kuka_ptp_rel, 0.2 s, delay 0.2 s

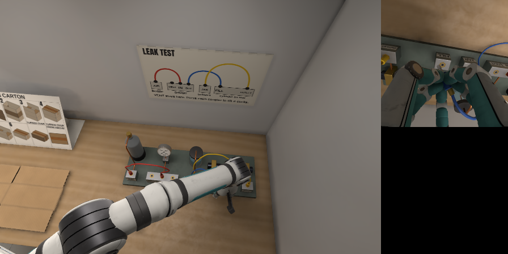R joints 38 60 61 10 60 -107, 626 -399 195, 8 13 -99, 44 89 15, 14, tips 0 -13 142, 9 -4 140, 13 9 143, -13 9 143, -9 -3 140. Torso joints 788. Base. Camera 337 -389 1069, 49 19 -85, 37 -93 0

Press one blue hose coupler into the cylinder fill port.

PTP_REL {A1 1.05, A2 1.33, A3 -1.08, A4 4.45, A5 0.65, A6 -0.01}
GRIP(0.5)
